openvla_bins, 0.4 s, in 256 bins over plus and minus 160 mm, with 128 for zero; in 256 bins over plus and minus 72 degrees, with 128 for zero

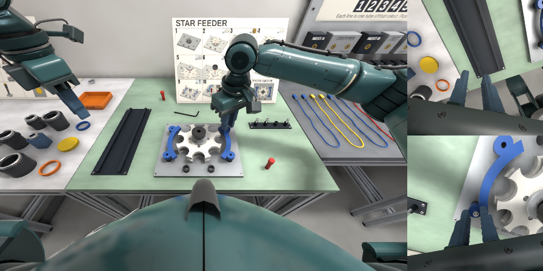R 76 -34 457, -1 65 76, -84 41 -36, 17. L -290 -58 336, 1 67 75, 82 42 -38, 22. Base. Head 0 49. Camera 375, 0 -66 -75

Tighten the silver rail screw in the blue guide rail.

128 128 128 127 124 124 0 128 128 128 128 128 128 52 128 128 128 128 128
